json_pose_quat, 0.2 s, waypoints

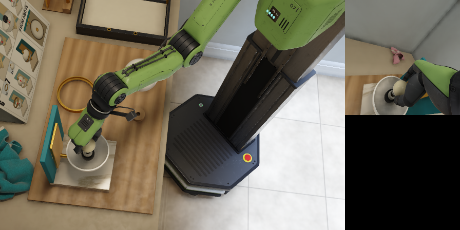R 662 -110 205, 0 0 -100, 99 12 0, 25, tips 16 18 124, 14 71 125, 7 45 63, -10 43 56. Base. Camera 864 253 1357, -37 -23 -90, -76 63 15
{"arm": {"position": [0.662, -0.110, 0.205], "rotation": [0.000, -0.665, -0.747, -0.001], "gripper": 0.025, "thumb": [0.016, 0.018, 0.124], "index": [0.014, 0.071, 0.125], "middle": [0.007, 0.045, 0.063], "ring": [-0.010, 0.043, 0.056]}, "base": [0.000, 0.000, 0.000]}

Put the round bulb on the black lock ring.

{"arm": {"position": [0.663, -0.111, 0.199], "rotation": [0.001, -0.664, -0.748, -0.002], "gripper": 0.010, "thumb": [0.016, 0.031, 0.122], "index": [0.016, 0.060, 0.123]}}
